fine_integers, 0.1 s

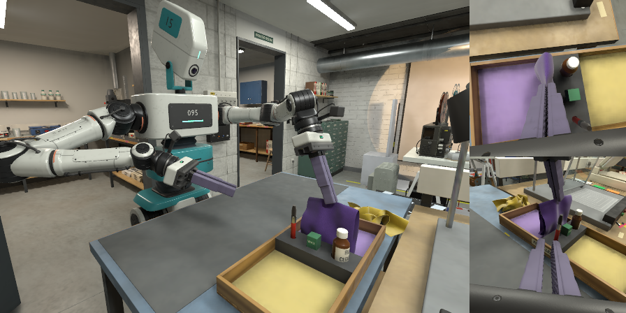R 480 -124 152, 76 55 -34, 59 -81 0, 11. L 695 7 148, 41 -11 -91, 0 -99 12, 3. Base. Camera 892 -532 364, -68 70 -20, 72 70 -1
47995,-12443,15192,-22048,-7200,-15410,1114,69530,677,14774,29597,307,6364,268,0,0,0

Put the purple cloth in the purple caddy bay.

47986,-12433,15175,-22052,-7201,-15411,1114,69526,1354,14382,29464,376,6298,413,-6,-2,0
